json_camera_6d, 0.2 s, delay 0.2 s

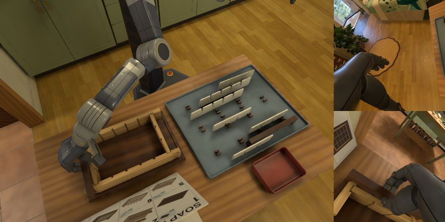R -269 173 687, 5 53 85, -92 36 -17, 13, tips 15 33 124, 24 60 125, 5 61 125, -10 43 56, -22 42 51. L 417 -437 808, 5 51 86, -83 -46 32, 96, tips 15 12 123, 21 -106 124, 4 -106 125, -13 -107 122, -28 -104 102. Base. Camera 759, -5 -51 -86
{"right": {"position": [-0.269, 0.173, 0.687], "rotation": [0.398, 0.769, -0.501, -0.916, 0.361, -0.174], "gripper": 0.013, "thumb": [0.015, 0.033, 0.124], "index": [0.024, 0.060, 0.125], "middle": [0.005, 0.061, 0.125], "ring": [-0.010, 0.043, 0.056], "little": [-0.022, 0.042, 0.051]}, "left": {"position": [0.417, -0.437, 0.808], "rotation": [-0.554, 0.731, -0.399, -0.831, -0.457, 0.317], "gripper": 0.096, "thumb": [0.015, 0.012, 0.123], "index": [0.021, -0.106, 0.124], "middle": [0.004, -0.106, 0.125], "ring": [-0.013, -0.107, 0.122], "little": [-0.028, -0.104, 0.102]}, "base": [0.000, 0.000, 0.000]}

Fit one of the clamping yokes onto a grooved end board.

{"right": {"position": [-0.269, 0.176, 0.692], "rotation": [0.398, 0.769, -0.501, -0.916, 0.361, -0.174], "gripper": 0.000, "thumb": [0.017, 0.052, 0.118], "index": [0.022, 0.049, 0.121], "middle": [0.006, 0.052, 0.121], "ring": [-0.011, 0.043, 0.056], "little": [-0.022, 0.042, 0.051]}, "left": {"position": [0.417, -0.437, 0.808], "rotation": [-0.554, 0.731, -0.399, -0.831, -0.456, 0.318], "gripper": 0.096, "thumb": [0.015, 0.012, 0.123], "index": [0.021, -0.106, 0.124], "middle": [0.004, -0.106, 0.125], "ring": [-0.013, -0.107, 0.122], "little": [-0.028, -0.104, 0.102]}, "base": [0.000, 0.000, 0.000]}
